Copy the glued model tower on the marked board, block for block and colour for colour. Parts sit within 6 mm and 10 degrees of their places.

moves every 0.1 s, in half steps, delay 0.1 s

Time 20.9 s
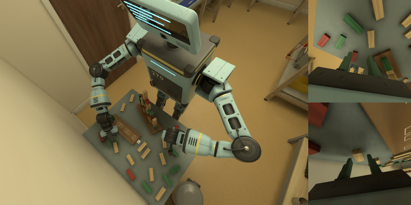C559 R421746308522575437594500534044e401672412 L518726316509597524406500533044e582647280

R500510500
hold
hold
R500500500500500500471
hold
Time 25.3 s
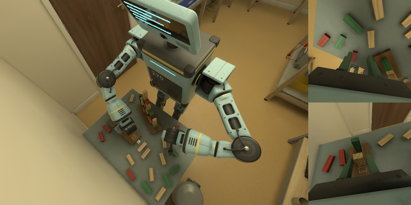C559 R422733348443567548565501576044e425650376 L518725316509597524406500533044e582647280

hold
hold
R509468492
R519438481498500497500e506454494
R532440458484504482500
R544468436467508464500
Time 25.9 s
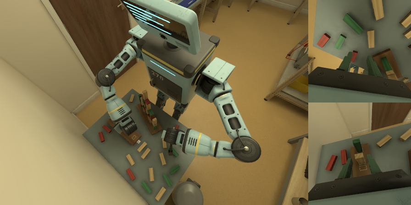C559 R424727346444568547565501576044e425645376 L518725316509597524406500533044e582647280

R545502407451512446500 L500502500
R543524385439512435500
R543534370431514430500
R546534361428514432500
R548532360425514434500
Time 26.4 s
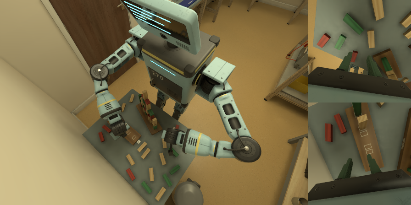C559 R437728316497600504574500567044e415651384 L518726316509597524406500533044e582647280

R546530368425514439500
R533534396433514448500
R522540427448512460500
R510542460466508477500
R505538485482504490500
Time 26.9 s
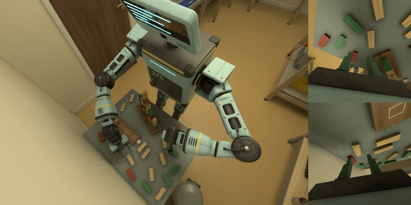C559 R446736290536580453580499559044e416671389 L518726316509597524406500533044e582647280

R502524496
hold
hold
hold
R500518500499500498500
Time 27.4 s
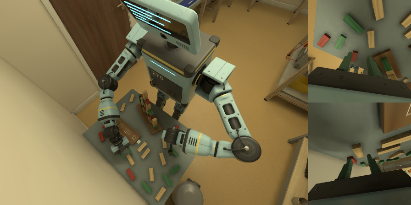C559 R447741288539575446581500558044e418677391 L518726316509597524406500533044e582647280

R502532499
R502534499
R499524498
R500516500
R500510500
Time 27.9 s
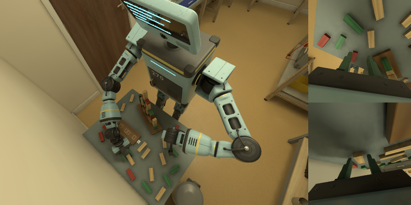C559 R447748288539574445581500558044e421681390 L518726316509597524406500533044e582647280

R500504500
hold
R500500500500500500471
hold
hold
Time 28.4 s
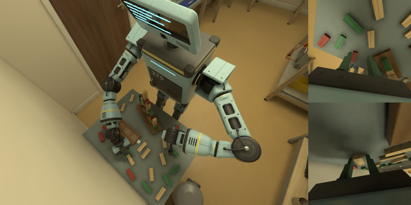C559 R447749288539574445581500558030e422682390 L518726316509597524406500533044e582647280

hold
hold
hold
R500470500 L507504467485514507500
R497440499503500501500 L514510429468528516500e535488506
R486420500514496510500 L521514396456538524500e562488515
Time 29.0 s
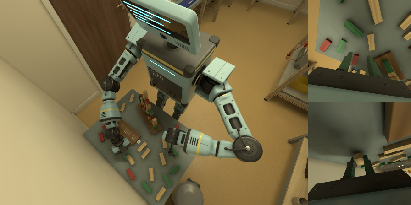C559 R447744288539574445581500558024e420681391 L519726311507598516408500540044e583646280

R472422508527494520500 L523520376448546531500e586500526
R450424525548490538500 L523524369450550537500
R432442553567486552500 L521532377455548538500
R432454579572486561500 L517538404463540535500
R444468605572486563500 L510544434472530530500
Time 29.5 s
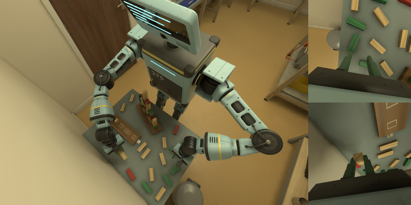C559 R435725296515597482576500565024e419658382 L524733279474594478433499574044e605647288

R464480625569488563500e529444472 L504542466484520520500
R481488633565488561500 L501534487493510512500
R495496618552490552500 L501520497
R503502593540492541500
R506504565527494528500
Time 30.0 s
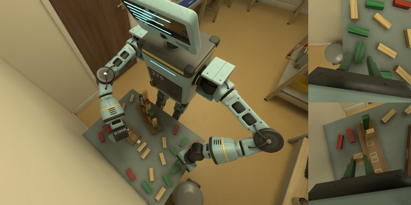C559 R429722327463587534569501573024e425645376 L525742273459587472442498582044e611651292

R504508543518496517500
R502506522510498508500
hold
R503500501501500502500
hold
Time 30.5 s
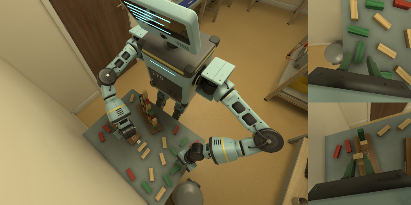C559 R429723334452577542567501574024e428645374 L525742272458587472442498582044e611651292

hold
R499512524508498509500
R497524547516496518500
R494532546515496516500
R489530531508498509500
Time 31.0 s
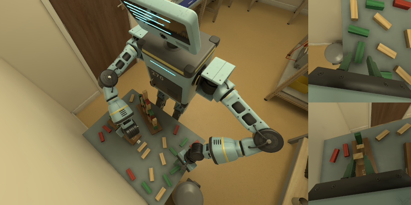C559 R429726341445570546565501576024e429647373 L525742273459587472442498582044e611651292

R487526518503500505500
R489522509
R496516505
R498512501
R502508499
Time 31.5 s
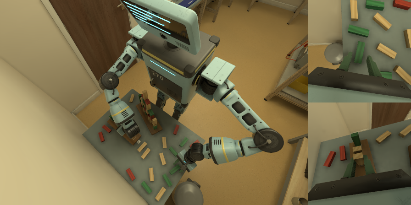C559 R427732344443567548565501576024e429651374 L525742272458587472442498582044e611651292

R502504499500500500520
R500502500
hold
hold
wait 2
L497518499
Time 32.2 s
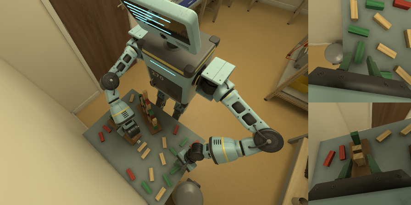C559 R427733344443567548565501576044e429652374 L525742273458587472442498582044e611651292

L496532498
L498534497
L499524498
L501516502
L501508502
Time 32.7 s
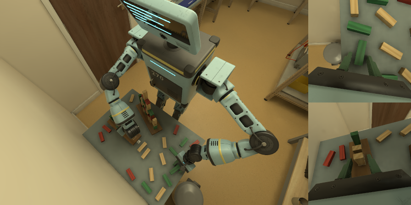C559 R427733344443567548565501576044e429652374 L524748272459587472442498582044e608654290

L500504500
hold
hold
L500500500500498500471
hold
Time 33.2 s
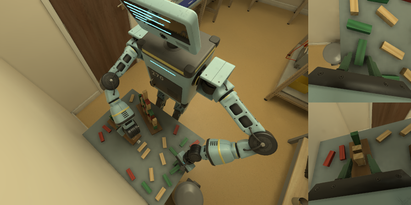C559 R427733344443567548565501576044e429652374 L524749272459587472442498582044e608654290

L500500500
hold
hold
hold
R509468492 L500470500
R519436488499504498500 L498440501502498499500
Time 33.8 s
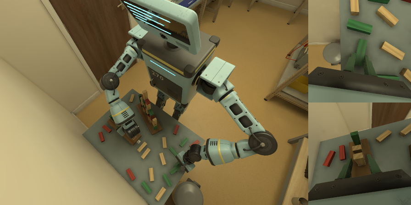C559 R427733344443567548565501576044e429652374 L524749272459587472441498581024e608654290

R524434504493520493500 L488420510508484490500
R523460533486540485500 L473420524519466478500
R511486569479558482500 L443430548534448468500
R500506597475568483500e396480590 L418446569544438465500e353476437
R496516609471570485500 L404462583549436466500e333480448
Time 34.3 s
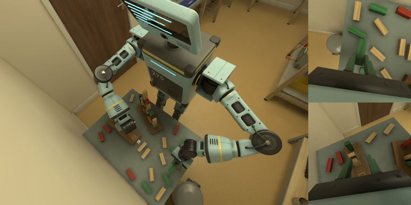C559 R432721350462576553583501556044e419643380 L519731278477595478424497565024e602648286

R496514609469568489500 L395470589551436472500e342492468
R498512608467570493500 L391478593552436481500e363510486
R498510604466572496500 L388484593552438488500e385522498
R498508587470564498500 L385488591554438496500e409532506
R501504564477552501500 L379490589556438502500e428542510
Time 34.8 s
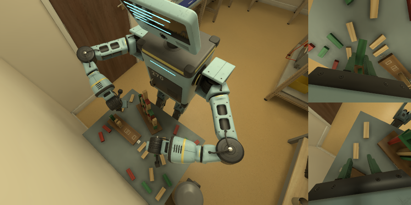C559 R431725379501592538600501495044e394640416 L491723301502598520401500511024e563648279

R502500544485536503500 L377494586556436509500e448552515
R501502531492522503500 L376500584556434517500e465564515
R500500514496510500500 L374502581555430526500e485572517
L378514573553430530500
R500500500500500500500 L399524558542440532500
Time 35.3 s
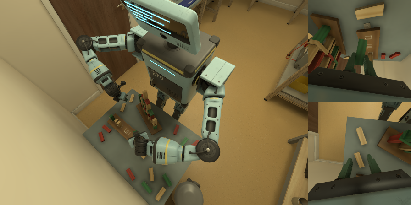C559 R431726390509597523594500465044e389640437 L454722326462570560416501446024e549667284

L426532540530452528500
L453534527516470518500
L473530517506486510500
L488520508
hold
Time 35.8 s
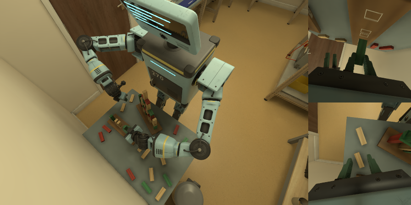C559 R431726390509597523594500465044e389640437 L439728335435550557435502424024e547680289

hold
hold
L497508502
L492516505
L494516506
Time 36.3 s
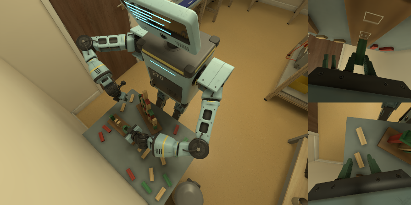C559 R431726390509597523594500465044e389640436 L438731336434550556436502423024e546682291

L497510502
L500508500
L500506500500500500520
hold
hold
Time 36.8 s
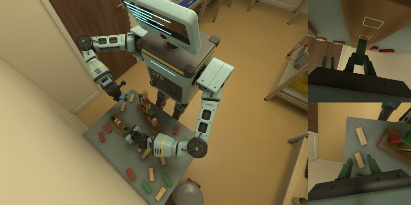C559 R431726390509597523594500465044e389640436 L437733336434550556436502423024e546683291

hold
hold
hold
hold
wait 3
L510468494
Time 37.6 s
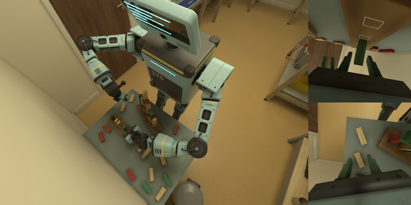C559 R431726390509597523594500465044e389640436 L437733336434550556436502423044e546683291

L522438483497500499500
R500498500 L542440469486508485500
L564466459472516468500
L588496444455524455500
L608522431443528449500
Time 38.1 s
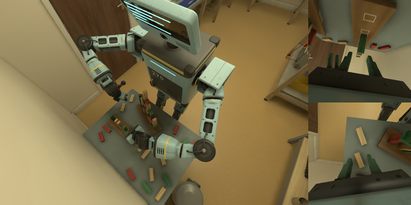C559 R431725390509597523594500465044e389640437 L446722330443562554432501427044e549666284

L615530424440528448500
L617530420438528452500
L616528418436528456500
L614524418435526458500
L611524417432526461500
